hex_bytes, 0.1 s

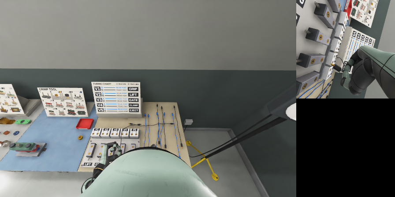R -193 748 212, 68 46 57, -64 1 77, 0, tips 22 47 129, 25 62 130, 8 54 76, -13 52 67. Base. Head 0 49. Camera 903, 0 75 66, 100 0 0

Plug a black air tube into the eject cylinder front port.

87C7E680D7C37D07FBFFF800800800800800800800800800800800800800800800800800
